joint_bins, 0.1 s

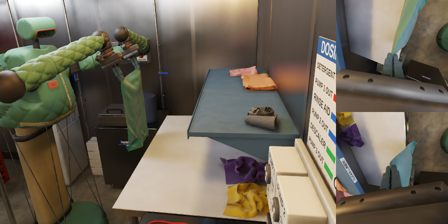R joints 102 47 -79 125 -93 93 -21, 658 -126 1351, 37 6 -93, -92 -15 -37, 2. L joints 96 46 -71 128 85 -103 -8, 636 134 1353, 37 1 -93, -93 -3 -37, 2. Torso joints 807. Base. Camera 1308 -1341 1646, -30 89 -34, 95 30 -8

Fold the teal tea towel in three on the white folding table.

128 128 128 128 128 128 128 2 128 128 128 128 128 128 128 2 128 128 128 128
